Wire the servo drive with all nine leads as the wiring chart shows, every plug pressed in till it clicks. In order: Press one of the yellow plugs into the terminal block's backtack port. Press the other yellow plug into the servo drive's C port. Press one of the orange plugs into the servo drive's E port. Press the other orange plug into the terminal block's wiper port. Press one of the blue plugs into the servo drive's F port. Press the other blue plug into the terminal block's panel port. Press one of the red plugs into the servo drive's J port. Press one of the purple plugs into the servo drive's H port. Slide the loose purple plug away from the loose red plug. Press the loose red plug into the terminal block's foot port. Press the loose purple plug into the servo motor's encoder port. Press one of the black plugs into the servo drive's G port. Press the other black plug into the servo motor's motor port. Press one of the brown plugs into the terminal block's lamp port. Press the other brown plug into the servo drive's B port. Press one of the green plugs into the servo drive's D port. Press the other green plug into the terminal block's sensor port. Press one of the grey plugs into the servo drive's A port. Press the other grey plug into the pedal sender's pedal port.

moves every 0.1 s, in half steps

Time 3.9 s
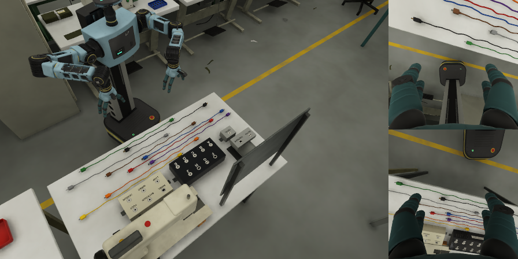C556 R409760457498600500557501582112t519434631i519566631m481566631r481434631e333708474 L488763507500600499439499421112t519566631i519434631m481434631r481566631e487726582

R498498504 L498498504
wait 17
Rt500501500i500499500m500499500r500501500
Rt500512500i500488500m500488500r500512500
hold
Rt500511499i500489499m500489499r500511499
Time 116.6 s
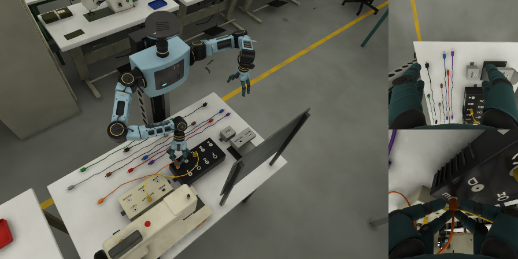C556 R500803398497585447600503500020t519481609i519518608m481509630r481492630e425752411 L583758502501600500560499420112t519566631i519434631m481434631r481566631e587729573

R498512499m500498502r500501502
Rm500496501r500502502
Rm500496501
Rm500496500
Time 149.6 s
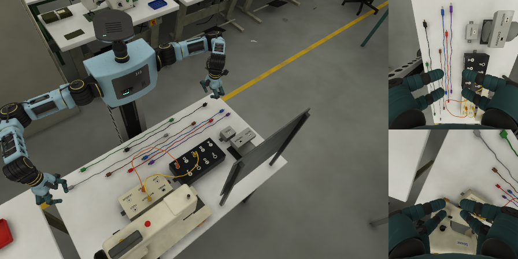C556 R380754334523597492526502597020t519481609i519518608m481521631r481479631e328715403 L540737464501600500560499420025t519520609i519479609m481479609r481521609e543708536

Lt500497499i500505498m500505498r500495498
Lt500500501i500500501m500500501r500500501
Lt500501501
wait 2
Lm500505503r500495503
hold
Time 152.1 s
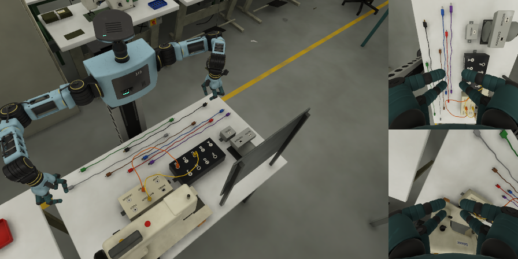C556 R380754334523597492526502597020t519481609i519518608m481521631r481479631e328715403 L540737464501600500560499420023t519520609i519481609m481480630r481520630e543708536

hold
Lm500498501r500502501
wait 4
L507508514502500496500
L515518525506500492500
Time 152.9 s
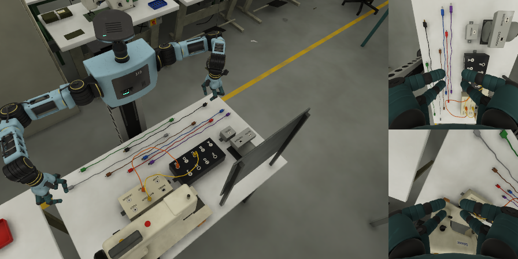C556 R380754334523597492526502597020t519481609i519518608m481521631r481479631e328715403 L540737465501600500560499420023t519520609i519481609m481478631r481522631e543708537

L523534540510500487500
L531546552515500483500
L537560562517500477500
L541568568519500474500
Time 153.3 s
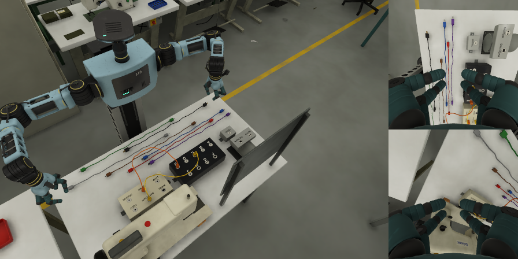C556 R380754334523597492526502597020t519481609i519518608m481521631r481479631e328715403 L545744472510599507560500420023t519520609i519481609m481477631r481522631e541711542

L542574570522502473500
L540578570522502471500
L538580566522500471500
L536582561522500471500
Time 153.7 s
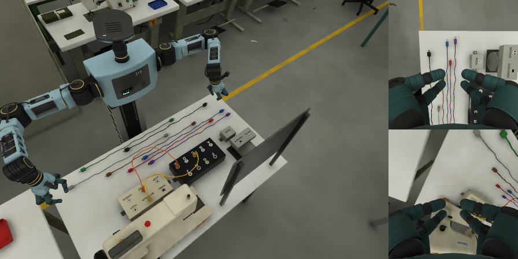C556 R380754334523597492526502597020t519481609i519518608m481521631r481479631e328715403 L552757483526595519560500420023t519520609i519481609m481477631r481522631e537714549

L535584558522500471500
L534586555522502471500
L531588552522502471500
L530588549521502470500
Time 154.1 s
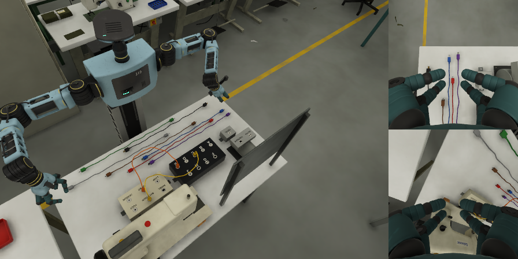C556 R380754334523597492526502597020t519481609i519518608m481521631r481479631e328715403 L559771493540586531560501420023t519520609i519480609m481477631r481522631e535716552

L527592546521500470500
L526596543520500472500
L524598538520502472500
L521598536520502472500
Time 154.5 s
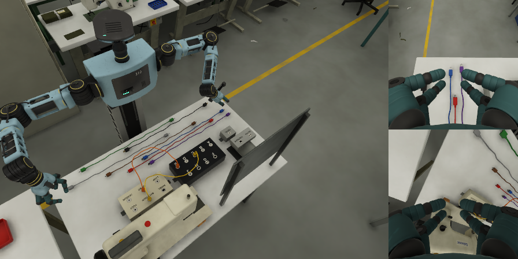C556 R380754334523597492526502597020t519481609i519518608m481521631r481479631e328715403 L564786500553574540560501420023t519520609i519480609m481477631r481522631e537719549

L520600533520502472500
L517600530520502472500e529536434
L517598526519502474500
L514592522517502477500
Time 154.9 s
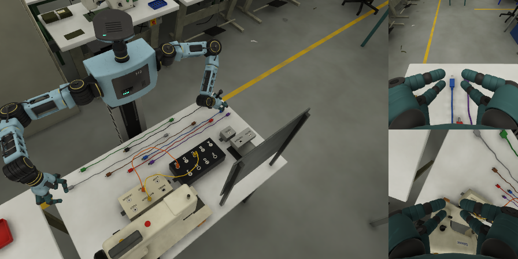C556 R380754334523597492526502597020t519481609i519518608m481521631r481479631e328714403 L567803505564559548559501420023t519520609i519480609m481477631r481522631e542724539

L510578516513500482500
L506560511509500486500
L504538506506500492500
hold
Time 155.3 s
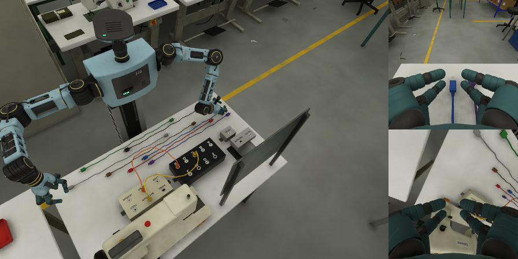C556 R380754334523597492526502597020t519481609i519518608m481521631r481479631e328714403 L569813507569550552560501420023t519520609i519480609m481477631r481522631e543731530

hold
hold
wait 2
L499502502
L501506503
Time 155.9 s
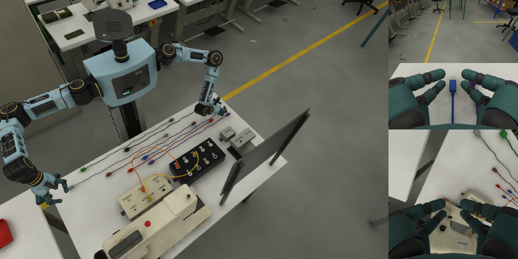C556 R380754334523597492526502597020t519481609i519518608m481521631r481479631e328714403 L569814507570549552559501420023t519520609i519480609m481477631r481522631e543732529

L499510502
L499512502
L499514502
L499512502
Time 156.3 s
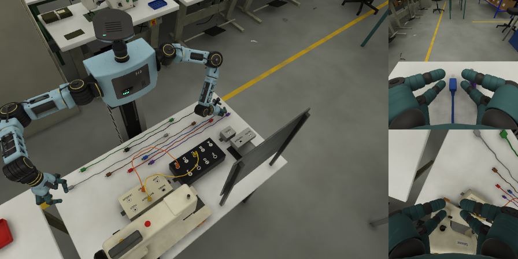C556 R380754334523597492526502597020t519481609i519518608m481521631r481479631e328714403 L569816507570549552560501420023t519520609i519480609m481477631r481522631e543733528

L499512502
L499512502
L499512502
L499512502
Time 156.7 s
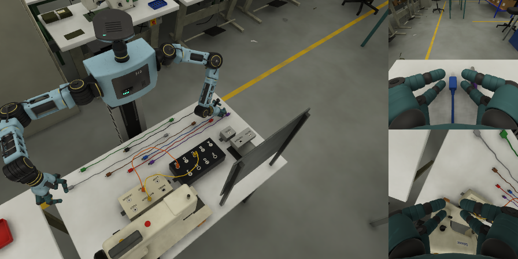C556 R380754334523597492526502597020t519481609i519518608m481521631r481479631e328714403 L569819507570549552559501420023t519520609i519480609m481477631r481522631e543734527

L501512503
L499512502
L500508500
hold
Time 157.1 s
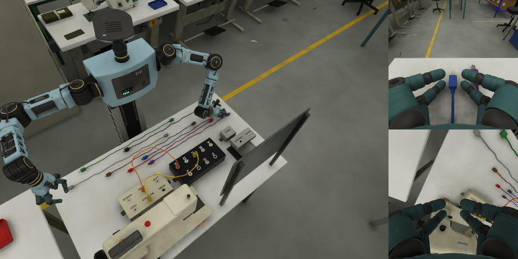C556 R380754334523597492526502597020t519481609i519518608m481521631r481479631e328714403 L569820507570549552560501420023t519520609i519480609m481477631r481522631e543735526

hold
L499500502
Lr500501500
hold
Lr500502500
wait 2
L501498503r500501501
hold
Lr500500501
L500498500r500499500
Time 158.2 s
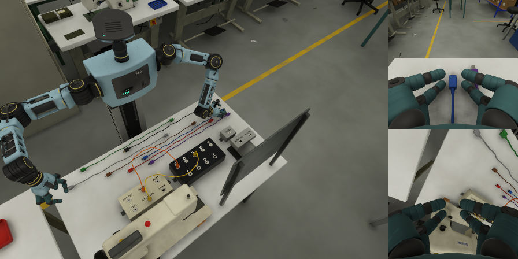C556 R380754334523597492526502597020t519481609i519518608m481521631r481479631e328714403 L569820507570549552559501420023t519520609i519480609m481477631r481524632e543735527

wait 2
L499500502
hold
Lm500509500r500490500
Lm500516495r500483495
Lm500516495r500484495
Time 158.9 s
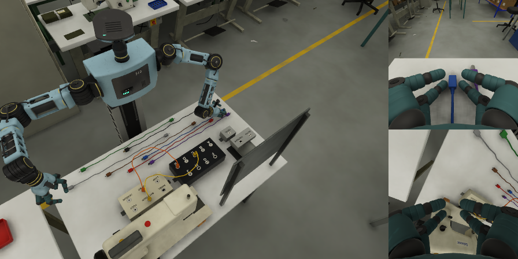C556 R380754334523597492526502597020t519481609i519518608m481521631r481479631e328714403 L569820507570549552559501420023t519520609i519480609m481484630r481516631e543735526

Lm500516493r500484493
Lm500516493r500484493
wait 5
L499484502
L499468502
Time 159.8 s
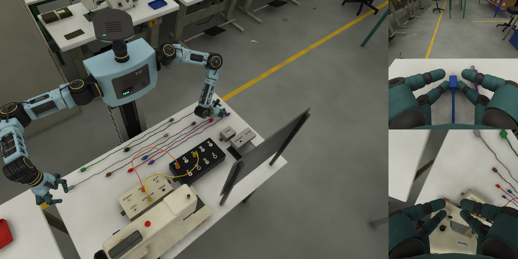C556 R380754334523597492526502597020t519481609i519518608m481521631r481479631e328714403 L569819507570549552559501420023t519520609i519480609m481487629r481513630e543735527

L499452502499502502500
L500446504499502506500
L502448505497508516500
L504456506495512529500
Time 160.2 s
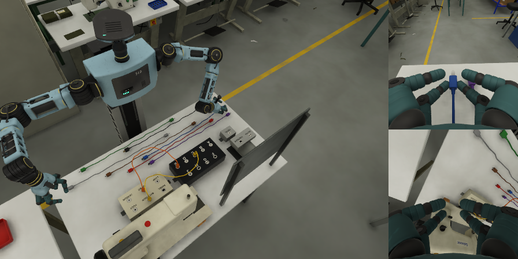C556 R380754334523597492526502597020t519481609i519518608m481521631r481479631e328714403 L569810507568554550557504418023t519520609i519480609m481487629r481513630e543729533

L503464504494516537500
L504468502493518539500
L503472499492520540500
L503474495492520540500
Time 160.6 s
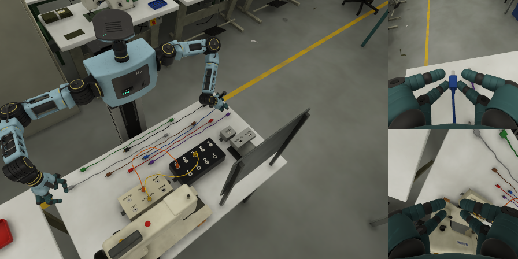C556 R380754334523597492526502597020t519481609i519518608m481521631r481479631e328714403 L569806507558570541546513412023t519520609i519480609m481487629r481514630e539722544

L502476492490520540500
L502480490490520540500
L501482487490520540500
L502484486492518540500
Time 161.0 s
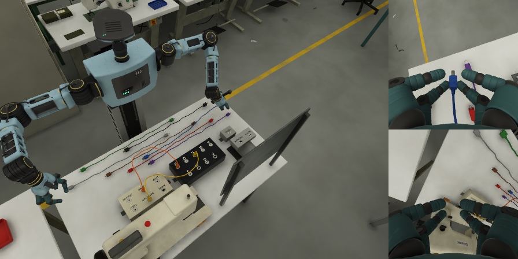C556 R380754334523597492526502597020t519481609i519518608m481521631r481479631e328714403 L569803505544584531533518407023t519520609i519480609m481487629r481514630e535718552

L500486485492518540500
L501486483491518542500
L500488480489520541500
L501488478489520541500
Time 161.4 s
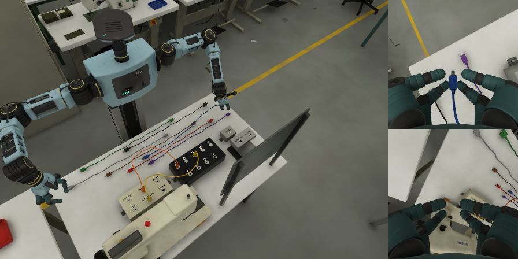C556 R380754334523597492526502597020t519481609i519518608m481521631r481479631e328714403 L569801501526594524518520404023t519520609i519480609m481487629r481514630e534717554

L500488476490520540500
L500490476492518540500
L500490476492518540500
L500490476491518542500
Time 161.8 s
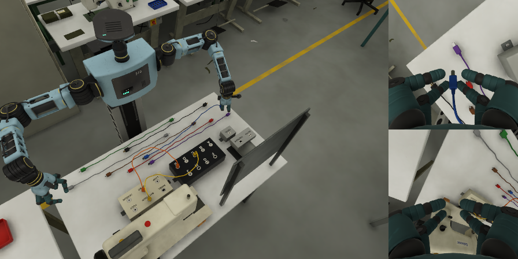C556 R380754334523597492526502597020t519481609i519518608m481521631r481479631e328714403 L569800497505598518503518402023t519520609i519480609m481487629r481514630e536717552

L499490473489520541500
L497492472490520540500
L498490471494522537500
L497490470496526533500
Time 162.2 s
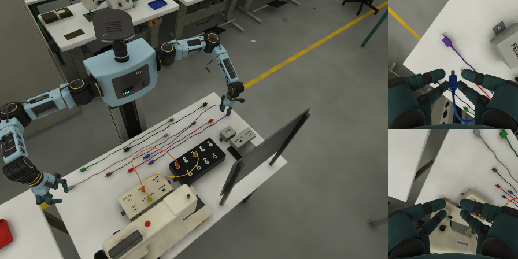C556 R380754334523597492526502597020t519481609i519518608m481521631r481479631e328714403 L568798492485598514487513402023t519520609i519480609m481487629r481513630e539718546

L496488467498532528500
L493488464501538522500
L490486460501540516500e523500447
L487486456502542514500
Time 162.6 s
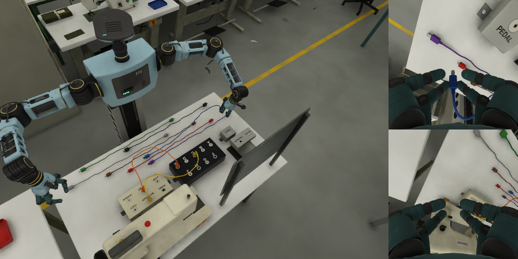C556 R380754334523597492526502597020t519481609i519518608m481521631r481479631e328714403 L567796486476595519465510407023t519520609i519480609m481487629r481514630e543719538

L488484455503542512500
L489482453505544513500
L489482453505544513500
L488482450502544514500
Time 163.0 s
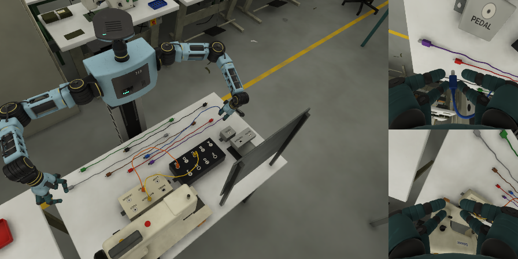C556 R380754334523597492526502597020t519481609i519518608m481521631r481479631e328714404 L565794479474593527445509417023t519520609i519480609m481487629r481514630e546719528

L485482447502544514500
L484484444502544514500
L484484444503542512500
L483486446503542512500
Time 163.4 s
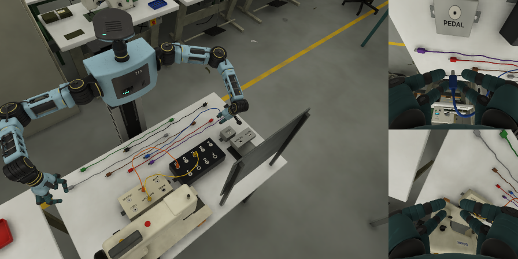C556 R380754334523597492526502597020t519481609i519518608m481521631r481479631e328714404 L563791470474590534426504433023t519520609i519480609m481487629r481514630e547720518

L483488446503544512500
L483492448504544515500
L483494448503544512500e496498423
L481496447504544511500
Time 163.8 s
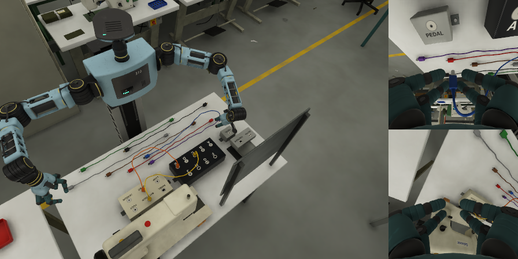C556 R380754334523597492526502597020t519481609i519518608m481521631r481479631e328714404 L560790459478587544410498457023t519520609i519480609m481487629r481513630e547721506

L481494447502544505500
L479494446501546503500
L479496446499546502500
L478498448499546502500
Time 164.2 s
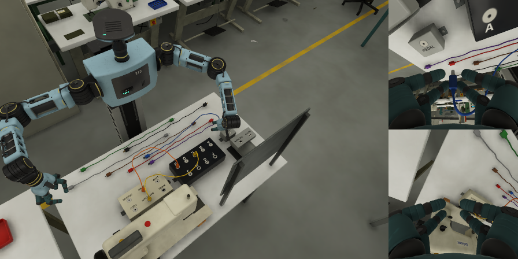C556 R380754334523597492526502597020t519481609i519518608m481521631r481479631e328714404 L557789450488586549402497482023t519520609i519480609m481487629r481513630e545720496

L476498447500546500500
L476498447498546499500
L477498445498546499500
L480498444498546499500
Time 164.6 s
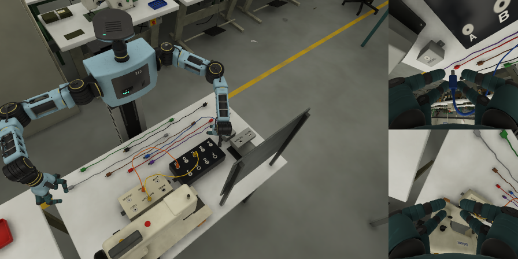C556 R380754334523597492526502597020t519481609i519518608m481521631r481479631e328714404 L553789441501586550400497508023t519520609i519480609m481487629r481513630e542720488

L480498444500546500500
L478498443500546500500
L478498443500546500500
L480496444498546499500
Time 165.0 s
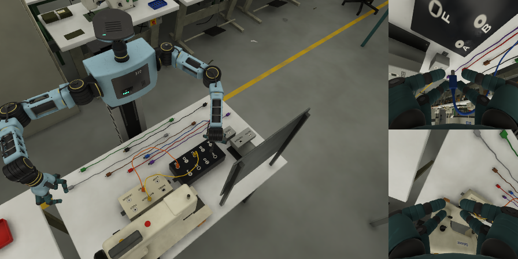C556 R380754334523597492526502597020t519481609i519518608m481521631r481479631e328714404 L550789431514586549406496534023t519520609i519480609m481487629r481513630e538720479

L482496443498546499500
L484498444500546500500
L488500441500546500500
L489506438500546500500
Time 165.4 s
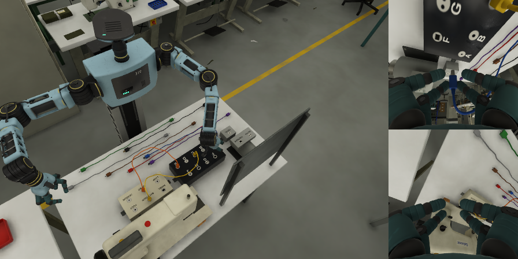C556 R380754334523597492526502597020t519481609i519518608m481521631r481479631e327714404 L548788421527586543418496558023t519520609i519480609m481487629r481513630e534720472

L492518428498546499500
L494534427498544499500
L497546441498540499500
L500554462498532499500
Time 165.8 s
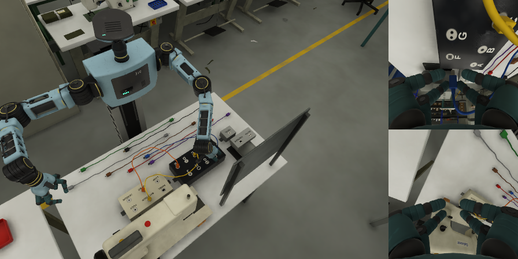C556 R380754334523597492526502597020t519481609i519518608m481521631r481479631e327714404 L547794409536586536434496575023t519520609i519480609m481487629r481513630e526722464

L501554483498520499500
L502548496
L501532503497504501500
hold
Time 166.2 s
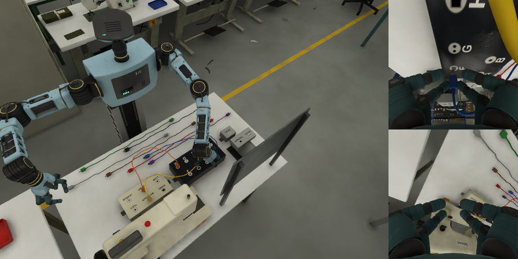C556 R380754334523597492526502597020t519481609i519518608m481521631r481479631e327714404 L547801408538586533439496579023t519520609i519480609m481487629r481513630e523727462

L501506503
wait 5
L500498504
hold
hold
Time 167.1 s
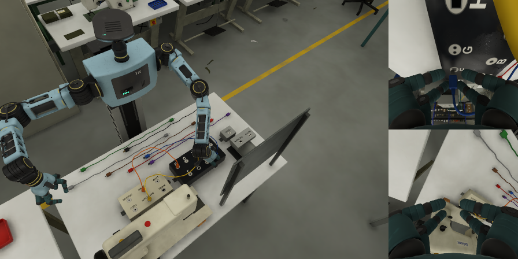C556 R380754334523597492526502597020t519481609i519518608m481521631r481479631e327714404 L547802408538587533439497580023t519520609i519480609m481487629r481513630e523727462

L500498504
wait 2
L499502506506500496500
L499506506511500490500
L498508508517500488500
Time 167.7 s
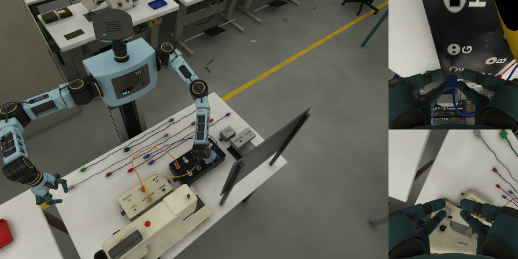C556 R380754334523597492526502597020t519481609i519518608m481521631r481479631e327714404 L547802408540585535439496579023t519520609i519480609m481487629r481513630e522728461

L499506506516500485500
L499502506511500490500
hold
hold
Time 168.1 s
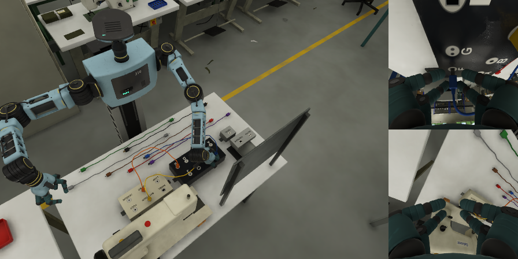C556 R380754334523597492526502597020t519481609i519518608m481521631r481479631e327714404 L547803409545580541439494579023t519520609i519480609m481487629r481513630e517730458

hold
hold
hold
L499500502
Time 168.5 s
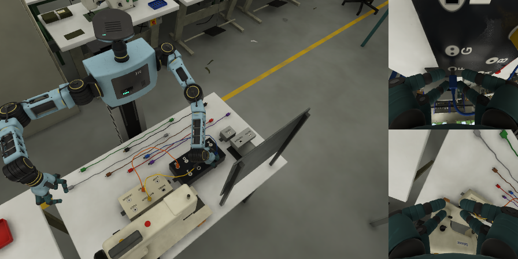C556 R380754334523597492526502597020t519481609i519518608m481521631r481479631e327714404 L547803409545579541439494579023t519520609i519480609m481487629r481513630e516730458

L499504502
L498508504
L500510504
L500512504
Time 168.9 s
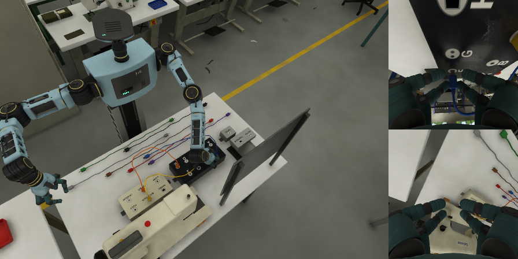C556 R380754334523597492526502597020t519481609i519518608m481521631r481479631e327714404 L547804409545579541439494579023t519520609i519480609m481487629r481513630e515731457

L500512504
L500514504
L500514504
hold
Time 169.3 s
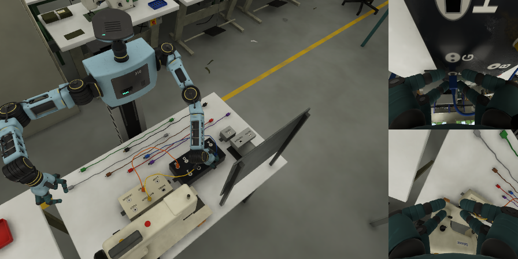C556 R379754334523597492526502597020t519481609i519518608m481521631r481479631e327714404 L547806409545579541439494579023t519520609i519480609m481487629r481514630e514732457

hold
hold
L502508505
hold
L502510505
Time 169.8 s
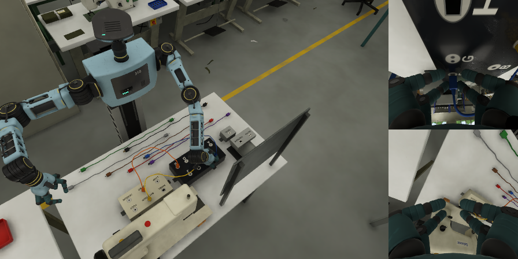C556 R379754334523597492526502597020t519481609i519518608m481521631r481479631e328714404 L547806409545579541439494579023t519520609i519480609m481487629r481513630e513733456

hold
hold
hold
L500510504
hold
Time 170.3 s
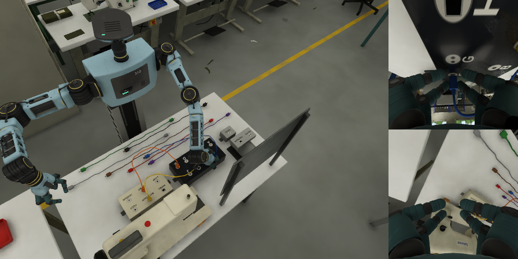C556 R379754334523597492526502597020t519481609i519518608m481521631r481479631e328714404 L547807409546579541439494579023t519520609i519480609m481487629r481514630e513733456

L500510504
L502510505
hold
L502510505
hold
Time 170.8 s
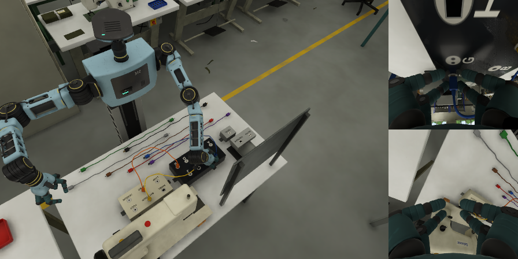C556 R379754334524597492526502597020t519481609i519518608m481521631r481479631e328714404 L547807409546579541439494579023t519520609i519480609m481487629r481514630e512734456

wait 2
L502510505
hold
L500512504
hold
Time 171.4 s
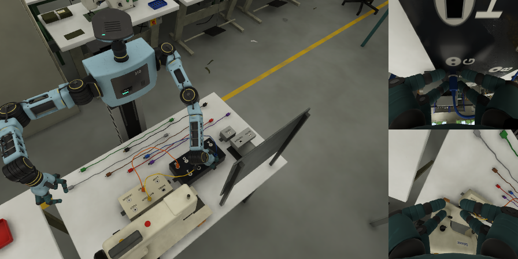C556 R380754334523597492526502597020t519481609i519518608m481521631r481479631e328714403 L547808409545579541439494579023t519520609i519481609m481487629r481514630e512734456

L500510504
hold
hold
L500512504
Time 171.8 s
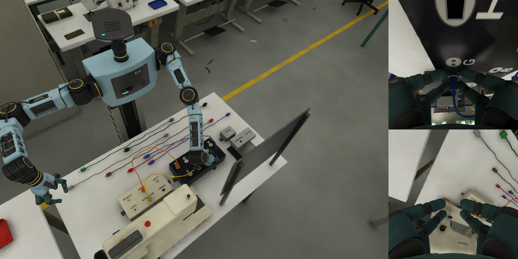C556 R379754334524597492526502597020t519481609i519518608m481521631r481479631e328714403 L547808409545579541439494579023t519520609i519481609m481487629r481514630e512734456

hold
Li500499501
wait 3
L499512506
hold
hold
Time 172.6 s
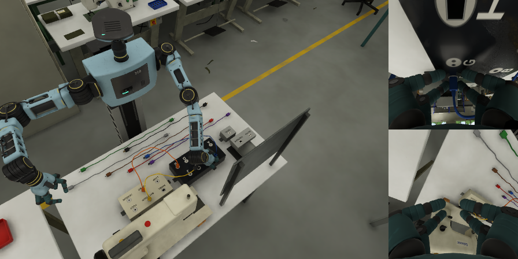C556 R379754334524597492526502597020t519481609i519518608m481521631r481479631e328714403 L547808409545579541439494579023t519520609i519481608m481487629r481514630e511734456

hold
L500510504
L500506504
L500500504
L500494504
L500490504
